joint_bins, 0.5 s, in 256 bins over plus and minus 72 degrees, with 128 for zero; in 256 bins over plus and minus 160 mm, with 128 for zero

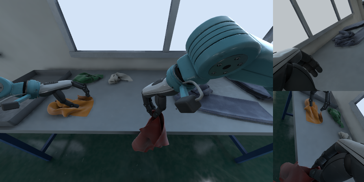R joints 109 34 -69 129 89 -89 52, 385 -61 213, -12 -12 -99, 70 70 -17, 0, tips 19 43 123, 20 55 125, 3 50 124. L joints 101 84 -86 120 118 -36 -11, 485 245 174, 6 -46 -89, -77 54 -34, 46, tips 15 -16 124, 21 -77 125, 4 -77 125. Torso joints 203. Base. Head 0 40. Camera 199 0 465, 77 0 -64, 0 -100 0

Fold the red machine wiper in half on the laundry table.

114 132 118 129 109 135 125 0 128 128 128 128 128 128 128 128 128 128 128 128 128 128 128 128 124 128 128 128 128 128 128 128 128 128 128 128 128 128 128 128
